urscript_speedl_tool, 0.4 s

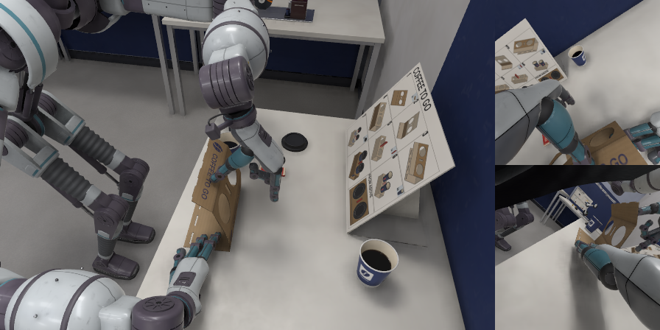R -103 761 373, 18 97 19, 16 -22 96, 35, tips 72 128 92, 37 177 119, 6 189 126. L 0 574 529, -32 95 3, -94 -32 11, 86, tips 21 15 151, 22 -127 153, 8 -55 92. Camera 1521, 0 69 72, 100 0 0

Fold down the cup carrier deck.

speedl(in_tool([0.000, 0.000, 0.000, 0.00, 0.00, 0.00]), a=5) # right
rq_move(212) # right
set_thumb([0.000, 0.000, 0.000]) # right
set_index([0.000, 0.003, 0.000]) # right
set_middle([0.000, 0.003, 0.002]) # right
speedl(in_tool([-0.042, 0.113, 0.125, 0.00, 0.00, 0.00]), a=5) # left
rq_move(72) # left
set_thumb([0.001, -0.004, 0.000]) # left
set_index([0.000, 0.000, 0.000]) # left
set_middle([0.000, 0.000, 0.000]) # left
